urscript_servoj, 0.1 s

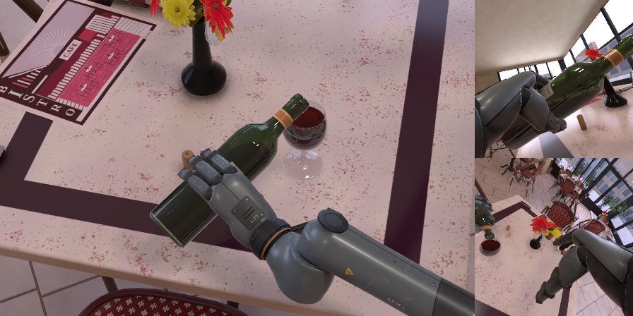R joints 50 57 -17 120 57 -105 48, 572 -222 366, 0 0 -100, 100 0 0, 96, tips 17 -13 122, 29 106 123, 6 107 125, -18 107 121. L joints 24 23 -14 82 93 -19 -48, 738 110 116, 58 -60 -55, -60 14 -79, 60, tips 17 -10 123, 27 -87 125, 6 -87 125, -16 -88 121. Torso joints 598. Camera 506 805 1099, 17 -59 -79, -97 -23 -3
servoj([0.8699, 0.9958, -0.2935, 2.0892, 0.9991, -1.8241, 0.8343]) # right
rq_move(0) # right
set_thumb([0.017, -0.013, 0.122]) # right
set_index([0.029, 0.106, 0.123]) # right
set_middle([0.006, 0.107, 0.125]) # right
set_ring([-0.018, 0.107, 0.121]) # right
servoj([0.4258, 0.3939, -0.2360, 1.4313, 1.6311, -0.3367, -0.8365]) # left
rq_move(95) # left
set_thumb([0.017, -0.010, 0.123]) # left
set_index([0.027, -0.087, 0.125]) # left
set_middle([0.006, -0.087, 0.125]) # left
set_ring([-0.016, -0.088, 0.121]) # left
set_torso([0.598])

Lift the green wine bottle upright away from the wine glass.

servoj([0.8669, 0.9975, -0.2896, 2.0947, 1.0004, -1.8255, 0.8359]) # right
servoj([0.4246, 0.4065, -0.2491, 1.4455, 1.6099, -0.3260, -0.7973]) # left
rq_move(133) # left
set_thumb([0.021, -0.053, 0.112]) # left
set_index([0.025, -0.063, 0.123]) # left
set_middle([0.006, -0.072, 0.122]) # left
set_ring([-0.017, -0.084, 0.121]) # left
